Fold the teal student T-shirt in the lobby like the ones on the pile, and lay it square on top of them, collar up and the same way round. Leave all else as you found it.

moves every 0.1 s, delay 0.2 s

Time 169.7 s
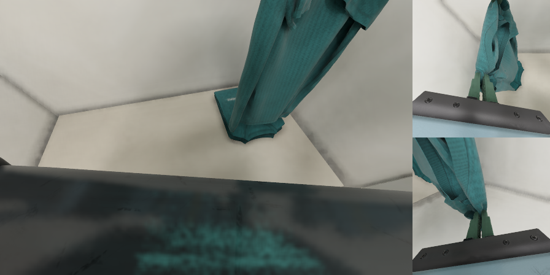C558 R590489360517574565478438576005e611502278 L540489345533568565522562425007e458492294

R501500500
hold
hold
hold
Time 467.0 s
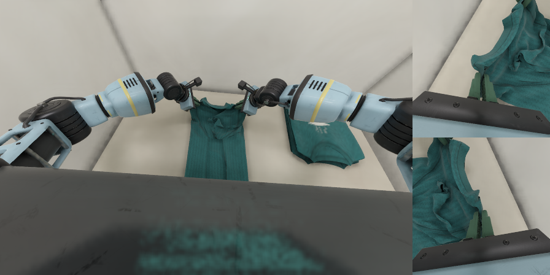C558 R539621371465578552528456585006e611554289 L491620376542578546517543411006e407568303

R499479483510496496500e515493489 L499479482510505502500
R499480483510496496500e514494489 L499480483510505502500
R499481484510496497500e513498489 L499481483510505502500
R499484484510497497500e513501489 L500484483510505502500
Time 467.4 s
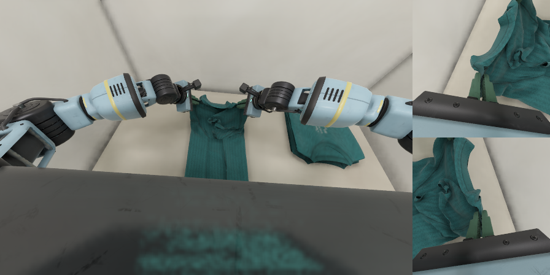C558 R538611364466571561520442579006e617552285 L490610368543572555509558419006e399566300

R499484484510497497500 L500485484511504502500
R499486484510497497500 L500486484510503501500
R499488484510498498500 L499486484510503500500
R499489485510498498500 L499488485510504500500
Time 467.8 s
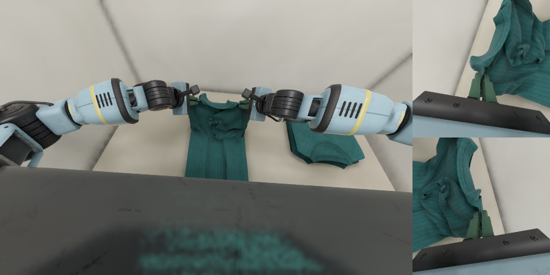C558 R538603356466563570513429570006e623552280 L490603361544563564502570429006e394566297

R499489485509498498500 L499489485509503500500
R499490486508498498500 L499490486508503500500
R496492486508498498500e505524487 L499492487508503501500
R492492488507497499500e500546482 L499494490507502501500
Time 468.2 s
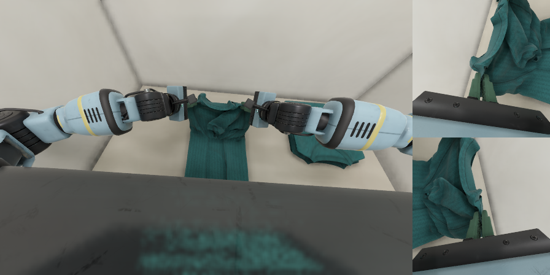C558 R537598349465553577509420559006e626555275 L490597354548554570499580440006e389567293

R494494491505497500500e496556478 L500495492505501500500
R502496494505499499500e493557474 L501496493504501500500
R502496494505500499500e485559472 L500496493504501500500
R500495493505500499500e476562469 L500495493505502500500
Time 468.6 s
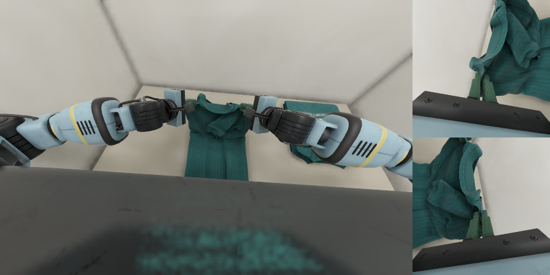C558 R535595345463547580505415552006e625577266 L490595350549547573496585447006e387569291

R504498495504501499500e477549472 L499497494
R505501498e489524485
Re497507496 L500500500501500500500
hold
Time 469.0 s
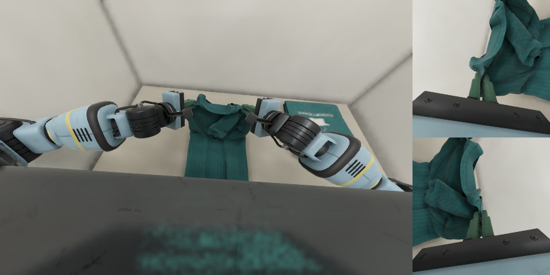C558 R537594342464543583504412547006e617596256 L490593347551544574495588452006e386569290

hold
hold
hold
hold
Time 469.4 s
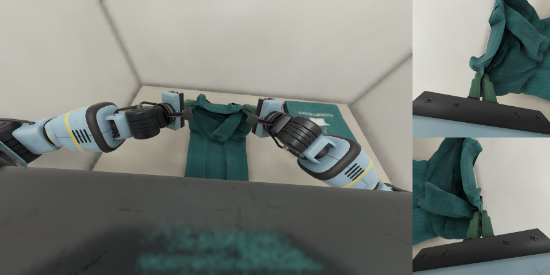C558 R537594342464542583504412547006e617596256 L489593347551543575495588453006e386569289

hold
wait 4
R500500502 L500500502 B498500500
R500500503 L500500503 B497500500
R500499503 L500499503 B496500500
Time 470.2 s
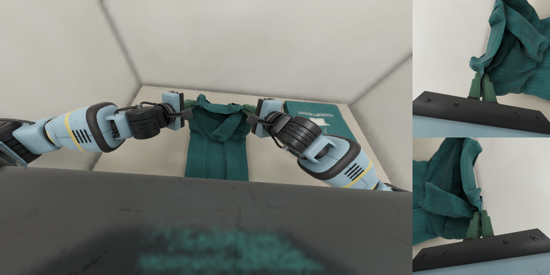C558 R537594342464543583504412547006e617596256 L489593347551543575495588453006e386569289

R500499504 L501500504 B496500500
R500500505 L501500506 B495500500
R501500507 L500500507 B493500500
R501500508 L499500507e501495503 B492499500
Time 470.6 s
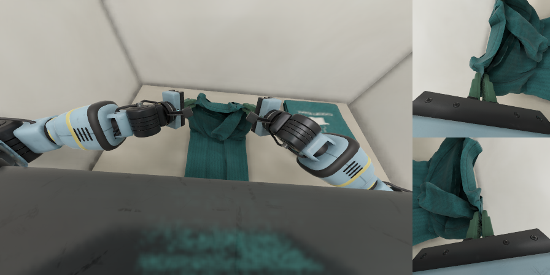C558 R537593344464543583505412547006e616596257 L490593349551543575495588453006e387569290

R500500507 L500500507 B492499500
R501500509 L501499509 B491500500
R501500511 L500500511 B490500500
R500499511 L499500511 B489500500
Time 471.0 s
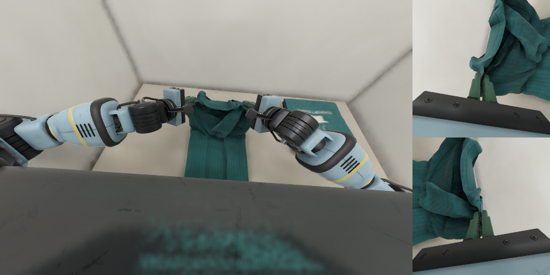C558 R537594348464543583504412547006e615595259 L490593352551543575495588453006e387568291

R500500511 L500500511 B488500500
R501500512 L501499512 B487500500
R501500513 L501499513 B487499500
R501499513 L501500514 B487499500
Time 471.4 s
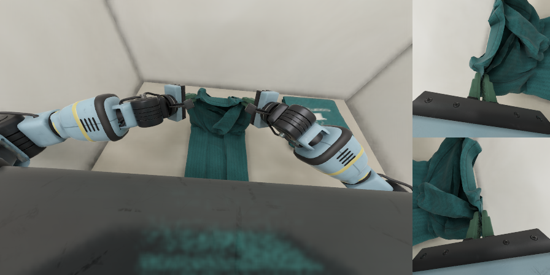C558 R537594353464543583504412547006e614594261 L490593357551543575495588453006e389567292

R501500514 L501501514 B486500500
R501500515 L500500514 B485500499
R500500515 L499499515 B484500499
R501499515 L501499515 B484500500
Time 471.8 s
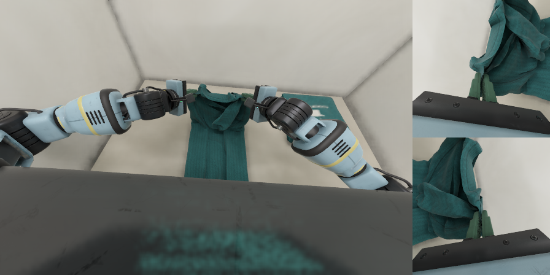C558 R538594359464543583504412547006e612593264 L490593363551543575495588453006e391566293

R501499516 L501500516 B484499500
R500500516 L501500517 B484499500
R501500516 L501500517 B483500500
R502500516 L500500516 B483500500
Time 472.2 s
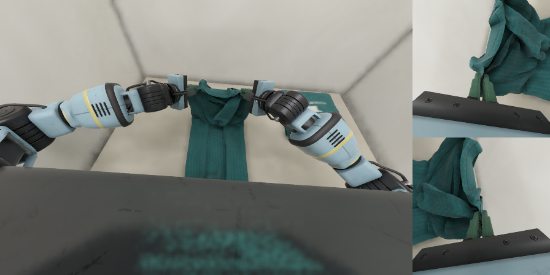C558 R538594366464543583504412547006e610592268 L491593371551543575495588453006e394565296

R500500516 L499500516 B483500500
R501499517 L501500517 B483499500
R502500517 L501500517 B483499500
R501500517 L501500516 B484500500
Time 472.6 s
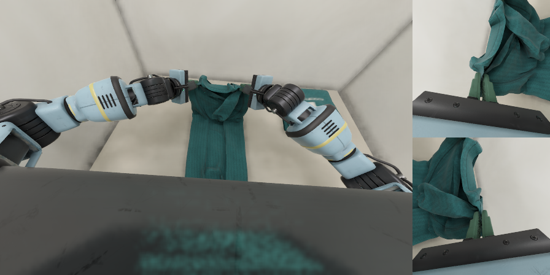C558 R538594373464543583504412547006e608590272 L491593378551543575495588453006e397564298

R500500516 L500499516 B484500500
R500500517 L499500517e508492506 B483500500
R501500516 L501500516 B484499500
R502499515 L501499515 B484499499
